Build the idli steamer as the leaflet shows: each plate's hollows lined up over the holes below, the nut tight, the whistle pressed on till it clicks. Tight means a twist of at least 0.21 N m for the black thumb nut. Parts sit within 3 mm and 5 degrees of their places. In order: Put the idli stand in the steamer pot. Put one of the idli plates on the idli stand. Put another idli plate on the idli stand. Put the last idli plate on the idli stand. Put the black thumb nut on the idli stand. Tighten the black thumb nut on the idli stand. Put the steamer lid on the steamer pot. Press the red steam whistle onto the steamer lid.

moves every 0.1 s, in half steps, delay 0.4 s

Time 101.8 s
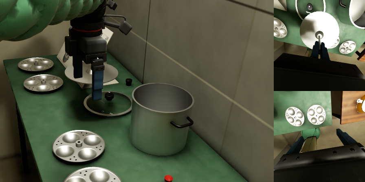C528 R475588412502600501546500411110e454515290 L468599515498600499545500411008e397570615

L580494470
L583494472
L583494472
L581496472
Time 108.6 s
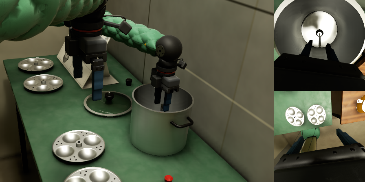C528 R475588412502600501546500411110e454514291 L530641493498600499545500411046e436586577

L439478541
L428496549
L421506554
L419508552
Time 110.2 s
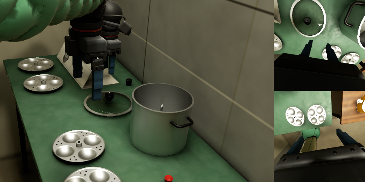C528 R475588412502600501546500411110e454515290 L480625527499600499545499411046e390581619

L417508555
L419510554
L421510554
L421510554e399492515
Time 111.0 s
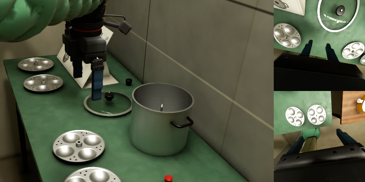C528 R475588412502600501546500411110e454516290 L442630553499600499545500411046e346582633

L429536557
L433542554
L435544554
L435544554
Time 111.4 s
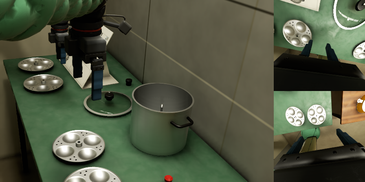C528 R475588412502600501546500411110e454515290 L425635565499600499545499411046e321580635

L444546547
L453554539
L473554522
L491550505
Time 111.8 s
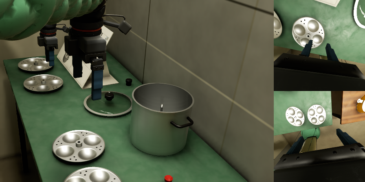C528 R475588412502600501546500411110e454515290 L410644577498600498545499411046e298579632

L500536500
L500520498
L497508496
hold
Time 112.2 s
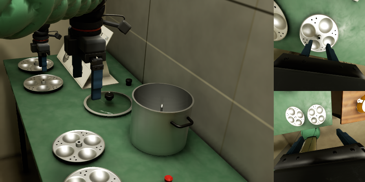C528 R475588412502600501546500411110e454515290 L400656586498600498545499411046e285578629

hold
hold
hold
hold
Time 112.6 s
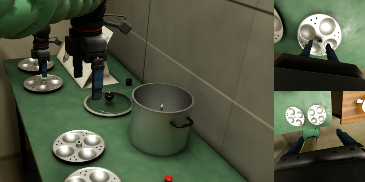C528 R475588413502600501546500411110e454515290 L400662586498600499545500411046e286579629

L500498498
L502498498
hold
hold
hold
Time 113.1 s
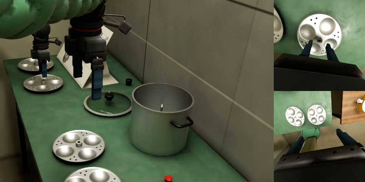C528 R475588412502600501546500411110e454515290 L400662586498600499545500411046e286579629

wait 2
R499498496
R499498494500502500500
R499498494
R499500494502502500500e498494502
R501500492502504502500e496494501
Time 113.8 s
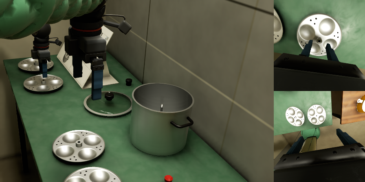C528 R475588412502600501546500411110e454515290 L401662586498600499545500411046e287580629

R501498490
R501500490500504500500
R503500490502506500500e496500499
R503500490502506502500e495500497
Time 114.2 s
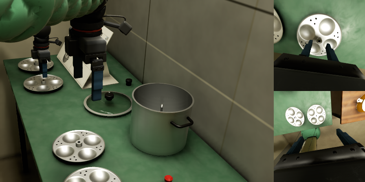C528 R475588412502600501545500411110e454516290 L401662586498600499545500411046e287580629

R500500488502506502500e495502497
R502500488502506502500e493502495
R502502486502508502500e493504495
R502502486502508502500e493506493
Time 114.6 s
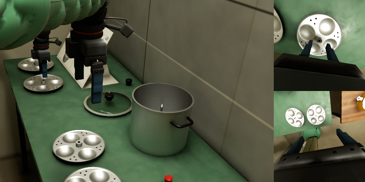C528 R476589410501600502542502409110e452517288 L401662586498600499545500411046e287580629

R502502486502508502500e493506493
R502504486502508502500e495508493
R502504486502508502500e495510493
R502506486503508504500e495512491
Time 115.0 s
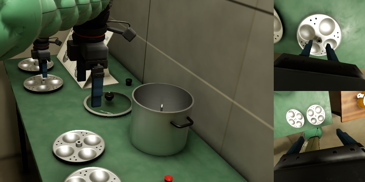C528 R477590408499600504537504407110e450520285 L401662586498600499545500411046e287580629

R502506486503508504500e495514491 L498498498
R500506486505508503500e493516491
R500506486505510503500e492518489
R500506486505510503500e495522491
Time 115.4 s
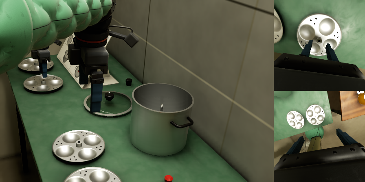C528 R477591405498600506531506405110e447523282 L401662586498600499545500411046e287579629

R500508488503508504500e501524492
R501510490503508504500e503528492
R501510490505508505500e501532492
R499510490505508505500e501534490
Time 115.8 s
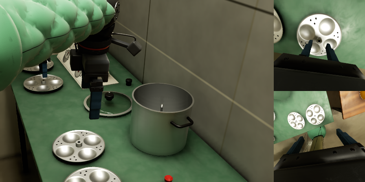C528 R478593403496599509525510404110e444528279 L401662586498600499545500411046e287580629

R499510492505508505500e505538491
R499512494505508505500e507542491
R499512494505508505500e507544493
R499512496503508506500e511544494
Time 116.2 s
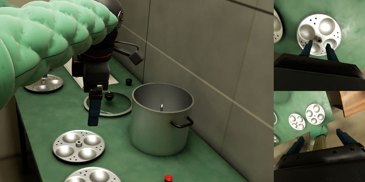C528 R479595401493599513518514403110e442533276 L401662586498600499545500411046e287580629

R498514500503508506500e516548496
R498514500505506505500e514546500
R498512502505506505500e514544498
R497514505503506508500e518546497
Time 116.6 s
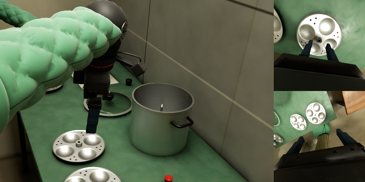C528 R479598400490598517511518402110e441539274 L401662586498600499545500411046e287580629

R497514505503506508500e518544501
R497514507503504508500e521546503
R495512509503504506500e521542505
R496514511503504506500e521538505
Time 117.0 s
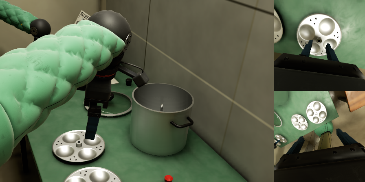C528 R479601400486597520506521402110e442546272 L401662586498600499545500411046e287579629

R496514511503504506500e521536507
R497512510503504506500e522532509
R496512515501502506500e528532510
R496512515501502506500e530532514
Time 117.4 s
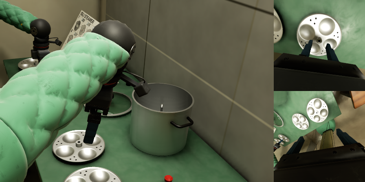C528 R479605402482596523501524403110e444554272 L401662586498600499545500411046e287580629

R496512515501502506500e528530512
R496510515501502506500e528526514
R494510515501502506500e531522516
R494510517501500506500
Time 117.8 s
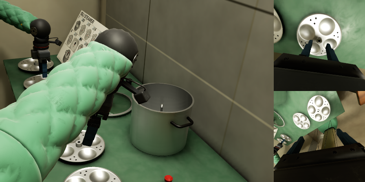C528 R478608405478594526497526403110e448560274 L401662585498600499545500411046e287580629

R494510517499500506500
R496510517
R496508517499500504500
R494508515499500504500
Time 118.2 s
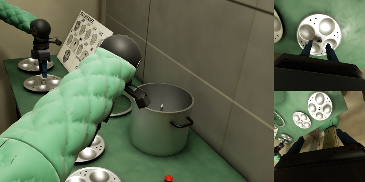C528 R478611408474593526494526404110e452565276 L401662586498600499545500411046e287580629

R494508515497502505500e531512518
R496506515497502505500
R498506512496500503500
R496506513496500503500
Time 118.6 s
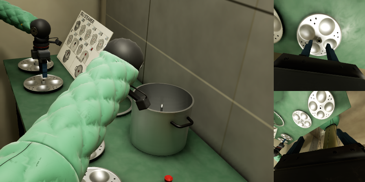C528 R477614412470592526493525403110e457568279 L401662586498600499545500411046e287580629

R496504513496500503500
R497504510496500503500
R497504510494500503500
R497504508e527498520
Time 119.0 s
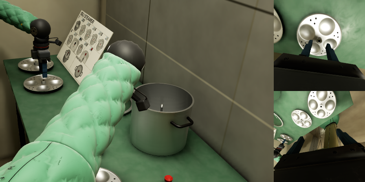C528 R476616415467591523491522403110e462570282 L401662586498600499545500411046e287579629

R497504508494500501500
R497502507494500501500
R497502507494500501500e523448517 Le507504503
R499502504496500501500e519442517
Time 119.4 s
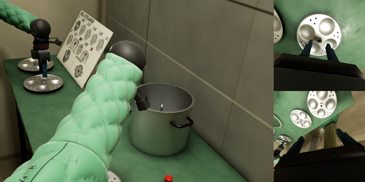C528 R476617418465591521491519402110e467573286 L401662586498600499545500411046e287579629

R501502504494502501500e521442521
R501504504492502501500e523446521
R502502502490502501500e526452525
R502500502490502499500
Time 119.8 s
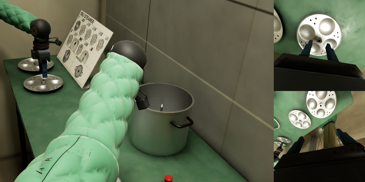C528 R476618420464592517491515401110e470571288 L401662586498600499545500411046e287579629

R502500500490502499500e521458519
R502500500492502499500 Le508500503
R502498500494502499500
R500500498e513484516
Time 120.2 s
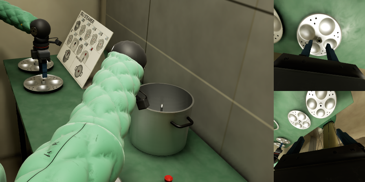C528 R476619421464592515491513401110e472566290 L401662586498600499545500411046e287580629

R500502498496500501500e514482514
R502498498496500499500e514484516
R502500498496502499500e512488514
R499500496496502501500e510490513
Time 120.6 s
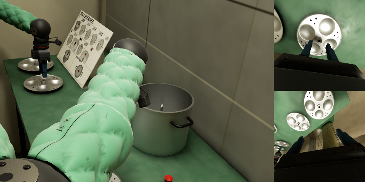C528 R477620421464593509489506401110e475560293 L401662586498600499545500411046e287579629

Re507488509
R500496498498500498500
R500498498498500498500
R500498498498502500500
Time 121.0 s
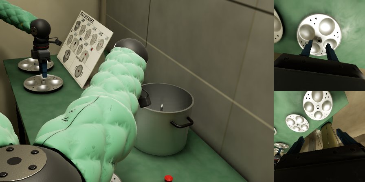C528 R477620421464593507489503401110e476557294 L401662586498600499545500411046e287579629

R500498498498502500500e507486507
R500498498
hold
hold
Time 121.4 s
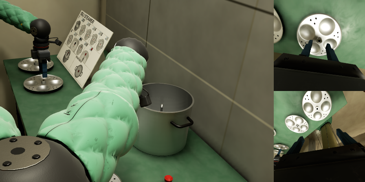C528 R478620421465593505488501401110e477556295 L401662586498600499545500411046e287579629

hold
hold
hold
hold
R497496496498500498500
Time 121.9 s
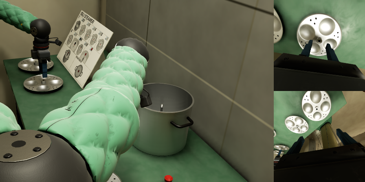C528 R478620421464593504487500401110e477555295 L401662586498600499545500411046e287579629

hold
R498496498500500500500
hold
R498498498
R498500498500500500460
R498506498500500500460
R498516500500500500460
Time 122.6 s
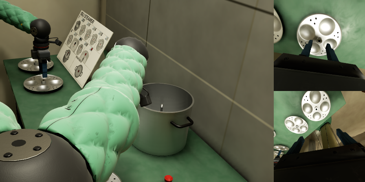C528 R478620420465594504487499401110e477554295 L401662586498600499545500411046e287579629

R498532500500500500462
R500548498
R500566498
R498580498e518510515
R498588498e524508523
